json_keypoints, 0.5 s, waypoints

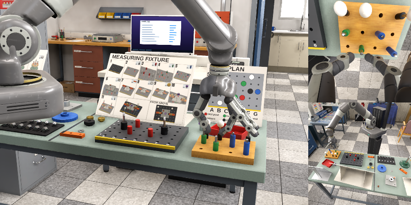R 629 -99 77, -1 0 -100, 70 -71 -1, 24, tips 0 -25 175, 30 122 159, 0 23 178, -30 123 159. Base. Camera -22 -921 440, 45 86 -26, 89 -46 1
{"arm": {"points": [630.0, -99.8, 196.9, 613.3, -83.6, 77.1, 644.5, -114.9, 76.7], "thumb": [0.0, -24.8, 175.4], "index": [30.3, 122.2, 159.2], "middle": [0.0, 22.7, 178.0], "ring": [-30.3, 122.5, 159.0]}, "base": [0.0, 0.0, 0.000]}

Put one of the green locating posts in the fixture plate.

{"arm": {"points": [633.5, -103.4, 152.9, 618.1, -88.0, 32.8, 649.0, -119.6, 32.9], "thumb": [0.0, -24.5, 175.3], "index": [30.3, 126.1, 155.4], "middle": [0.0, 22.8, 177.9], "ring": [-30.3, 125.7, 155.9]}, "base": [0.2, 0.0, 0.000]}
